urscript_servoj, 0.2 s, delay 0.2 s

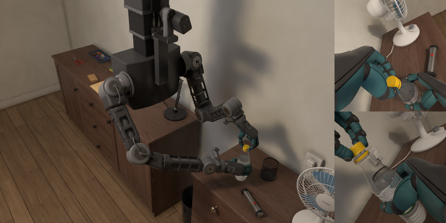R joints 42 8 -80 68 -145 1 -92, 509 226 961, -17 92 -34, 98 18 0, 46, tips 15 16 124, 21 76 125, 4 79 125, -12 82 121. L joints 14 7 -14 121 -11 -103 30, 514 214 1080, 0 1 -100, -93 -36 -1, 24, tips 16 -25 124, 24 -63 125, 6 -64 125, -10 -42 56. Torso joints 567. Base. Camera 1185 -816 2107, -64 51 -57, 62 78 0
servoj([0.7402, 0.1380, -1.3911, 1.1906, -2.5389, 0.0227, -1.6087]) # right
rq_move(133) # right
set_thumb([0.015, 0.016, 0.124]) # right
set_index([0.021, 0.076, 0.125]) # right
set_middle([0.004, 0.079, 0.125]) # right
set_ring([-0.012, 0.082, 0.121]) # right
servoj([0.2527, 0.1278, -0.2369, 2.1203, -0.1887, -1.7926, 0.5271]) # left
rq_move(190) # left
set_thumb([0.016, -0.025, 0.124]) # left
set_index([0.024, -0.063, 0.125]) # left
set_middle([0.006, -0.064, 0.125]) # left
set_ring([-0.010, -0.042, 0.056]) # left
set_torso([0.567])
set_base([0.000, 0.000, 0.0000])

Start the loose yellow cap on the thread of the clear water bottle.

servoj([0.7416, 0.1393, -1.3925, 1.1923, -2.5375, 0.0244, -1.6073]) # right
rq_move(173) # right
set_thumb([0.018, 0.059, 0.109]) # right
set_index([0.020, 0.049, 0.118]) # right
set_middle([0.004, 0.064, 0.121]) # right
set_ring([-0.012, 0.076, 0.121]) # right
servoj([0.2455, 0.2851, -0.0991, 2.0952, 0.4448, -1.6356, -0.0530]) # left
rq_move(229) # left
set_thumb([0.016, -0.036, 0.122]) # left
set_index([0.023, -0.057, 0.124]) # left
set_middle([0.006, -0.059, 0.123]) # left
set_ring([-0.010, -0.042, 0.057]) # left
